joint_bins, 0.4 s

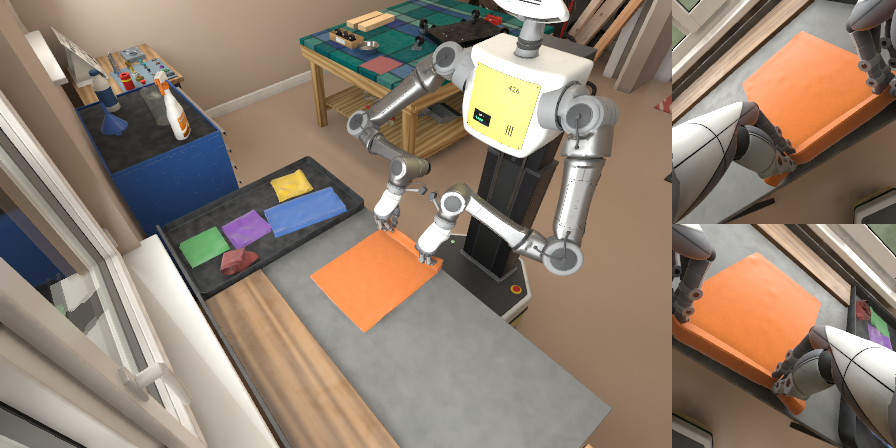R joints 37 38 -71 127 22 -94 85, 472 -85 49, -21 0 -98, 98 1 -21, 1, tips 16 38 136, 26 54 136, 7 56 136, -11 51 131. L joints 22 27 -54 126 11 -103 67, 465 91 48, -22 0 -98, -98 -1 22, 3, tips 16 -35 136, 25 -54 136, 6 -54 135, -11 -52 132. Torso joints 763. Base. Camera 1135 614 1061, -37 -59 -72, -81 59 -7

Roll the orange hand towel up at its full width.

142 122 149 100 197 127 108 0 128 128 128 128 128 128 128 128 128 128 128 128 147 121 150 101 190 111 120 0 128 128 128 128 128 128 128 128 128 128 128 128 128 128 128 128
